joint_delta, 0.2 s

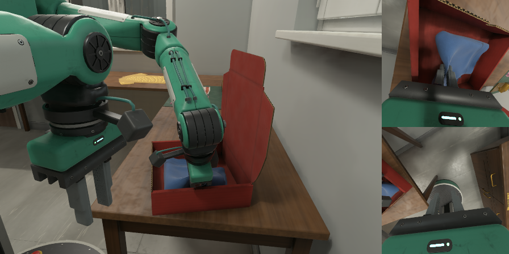R joints 67 72 -75 138 -100 91 -89, 382 -299 171, 0 0 -100, -43 -90 0, 30. L joints 83 -8 -113 69 84 -93 -96, 553 -64 42, 3 46 -89, -8 89 45, 7. Torso joints 651. Base. Camera 487 -577 404, 9 92 -39, 100 -9 2

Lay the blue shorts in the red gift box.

L495499499496496505500498 B500500500
